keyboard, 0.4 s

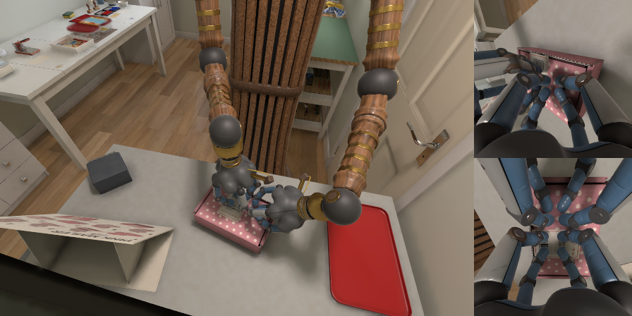R 28 651 392, 15 99 -7, -94 12 -32, 32, tips 0 -26 179, 26 0 179, 0 26 178, -25 0 179. L 88 655 355, -57 74 36, 80 40 44, 20, tips 0 20 179, 20 0 179, 0 -20 179, -18 0 178. Base. Camera 751, 3 75 66, 100 -3 0

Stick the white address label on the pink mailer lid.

R> a3 f8 s3 L> ring -1 0 0
